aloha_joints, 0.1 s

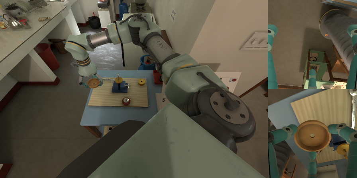R joints 94 27 -106 85 -112 91 -59, 558 -142 180, 1 0 -100, 0 -100 0, 69, tips 0 -42 145, 37 21 145, -37 21 145. L joints 126 47 -101 110 -102 120 -68, 421 232 428, 0 0 -100, 0 -100 0, 142, tips 0 82 147, 71 -41 147, -71 -41 147. Torso joints 498. Base. Head -41 53. Camera 83 -48 665, 45 -40 -80, -66 -75 0
[2.202, 0.813, -1.756, 1.911, -1.786, 2.087, -1.190, 1.00, 0.000, 0.082, 0.147, 0.071, -0.041, 0.147, -0.071, -0.041, 0.147, 1.649, 0.466, -1.850, 1.489, -1.957, 1.584, -1.031, 0.48, 0.000, -0.042, 0.145, 0.037, 0.021, 0.145, -0.037, 0.021, 0.145, 0.498, 0.000, 0.000, 0.000, -0.720, 0.918]

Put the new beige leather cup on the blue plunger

[2.201, 0.811, -1.756, 1.911, -1.786, 2.087, -1.188, 1.00, 0.000, 0.082, 0.147, 0.071, -0.041, 0.147, -0.071, -0.041, 0.147, 1.754, 0.606, -1.912, 1.580, -1.899, 1.594, -1.537, 0.38, 0.000, -0.025, 0.142, 0.016, 0.009, 0.140, -0.016, 0.010, 0.139, 0.498, 0.000, 0.000, 0.000, -0.720, 0.918]
